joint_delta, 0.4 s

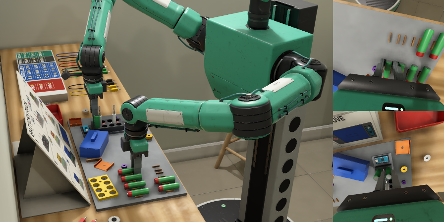R joints -52 138 39 110 111 -61 68, 549 -271 932, 0 0 -100, -30 -95 0, 17. L joints 97 22 -106 96 -85 75 55, 575 40 875, 0 0 -100, 30 95 0, 27. Torso joints 579. Camera 1294 1138 1767, -53 -71 -46, -81 59 3

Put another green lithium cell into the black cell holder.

R501500501499502498499515 L500500500499501501499474
